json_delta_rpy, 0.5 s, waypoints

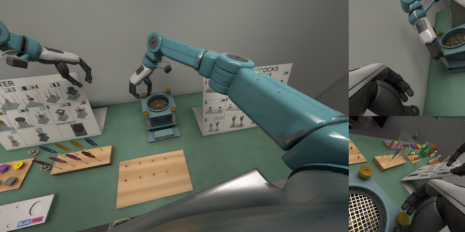R 598 -21 155, 0 0 -100, -8 100 0, 31, tips 15 24 124, 21 70 125, 4 70 125. L 634 189 253, 0 0 -100, -59 80 0, 19, tips 15 -30 125, 21 -64 126, 4 -64 125. Base. Head -19 53. Camera 154 -24 535, 57 -20 -80, -33 -95 0

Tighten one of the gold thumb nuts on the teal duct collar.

{"right": {"position": {"x": -0.4, "y": -0.1, "z": 0.7}, "rotation": {"roll": -0.1, "pitch": 0.0, "yaw": -0.1}, "grip": 0.21, "thumb": {"thumb_x": 0.1, "thumb_y": 2.9, "thumb_z": 0.1}, "index": {"index_x": 0.0, "index_y": -6.9, "index_z": 0.0}, "middle": {"middle_x": 0.0, "middle_y": -8.4, "middle_z": 0.0}}, "left": {"position": {"x": 0.2, "y": -0.4, "z": -0.8}, "rotation": {"roll": -0.1, "pitch": 0.0, "yaw": 0.0}, "thumb": {"thumb_x": 0.2, "thumb_y": -0.8, "thumb_z": -0.1}, "index": {"index_x": 0.0, "index_y": -0.4, "index_z": 0.0}, "middle": {"middle_x": 0.0, "middle_y": -0.1, "middle_z": 0.0}}, "base": {"forward": -0.2, "left": -0.1, "turn_left": 0.0}, "head": {"pan": 0.1, "tilt": 0.0}}
